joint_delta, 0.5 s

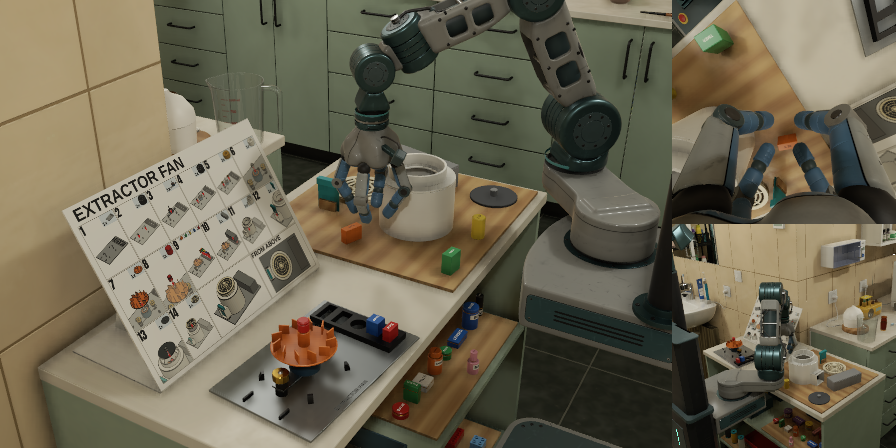R joints 48 -86 18 104 0 58 26, 467 109 109, 0 0 -100, 98 21 0, 41, tips 0 -30 157, 31 0 157, 0 30 157, -31 0 157. Torso joints 523. Base. Camera -175 1287 797, 46 -75 -47, -86 -51 -1

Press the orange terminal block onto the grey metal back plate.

R538525572416499510305501t500500500i500500500m500500500r500500500 T502 B500500500
